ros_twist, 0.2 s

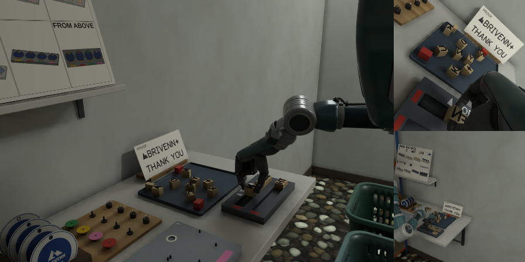R 342 -303 43, 0 0 -100, 100 -9 0, 9, tips 15 30 124, 15 64 125, 7 45 63, -10 43 56, -22 42 51. Base. Camera 87 390 412, 49 -83 -29, -87 -50 -3

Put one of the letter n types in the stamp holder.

twist: {linear: {x: 0.002, y: -0.011, z: -0.001}, angular: {x: -0.09, y: 0.01, z: -0.04}}
gripper: {position: 0.000}
thumb: {thumb_x: 0.000, thumb_y: 0.000, thumb_z: 0.000}
index: {index_x: 0.000, index_y: 0.000, index_z: 0.000}
middle: {middle_x: 0.000, middle_y: 0.000, middle_z: 0.000}
ring: {ring_x: 0.000, ring_y: 0.000, ring_z: 0.000}
little: {little_x: 0.000, little_y: 0.000, little_z: 0.000}
cmd_vel: {linear: {x: 0.000, y: 0.000}, angular: {z: 0.00}}
